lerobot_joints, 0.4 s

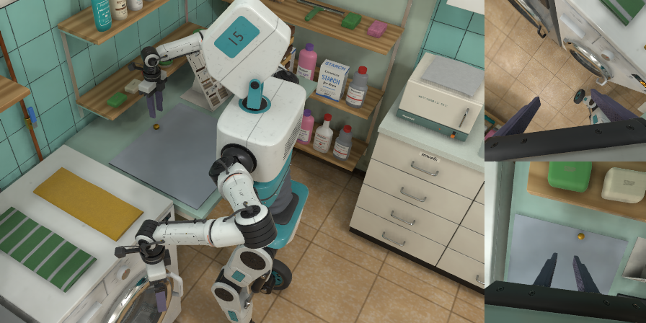R joints 103 28 -109 76 -75 81 48, 549 -177 962, -1 0 -100, -7 -100 0, 40. L joints 55 136 -78 130 101 -64 35, 149 518 947, 0 0 -100, 64 -77 -1, 128. Torso joints 385. Base. Camera -324 1156 2254, 24 -67 -71, -92 -39 5
{"right_j1.pos": 102.7, "right_j2.pos": 28.2, "right_j3.pos": -109.1, "right_j4.pos": 75.8, "right_j5.pos": -75.4, "right_j6.pos": 80.8, "right_j7.pos": 48.2, "right_grip.pos": 31, "left_j1.pos": 55.0, "left_j2.pos": 135.8, "left_j3.pos": -78.0, "left_j4.pos": 130.2, "left_j5.pos": 100.7, "left_j6.pos": -64.5, "left_j7.pos": 34.8, "left_grip.pos": 100, "t1.pos": 385.0, "forward.pos": 0.0, "left.pos": 0.0, "turn_left.pos": 0.0}

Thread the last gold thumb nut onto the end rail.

{"right_j1.pos": 95.3, "right_j2.pos": 28.4, "right_j3.pos": -110.0, "right_j4.pos": 65.3, "right_j5.pos": -78.3, "right_j6.pos": 76.2, "right_j7.pos": 33.2, "right_grip.pos": 31, "left_j1.pos": 55.0, "left_j2.pos": 135.7, "left_j3.pos": -78.0, "left_j4.pos": 130.2, "left_j5.pos": 100.7, "left_j6.pos": -64.5, "left_j7.pos": 34.8, "left_grip.pos": 100, "t1.pos": 385.0, "forward.pos": -0.1, "left.pos": 0.0, "turn_left.pos": 0.0}
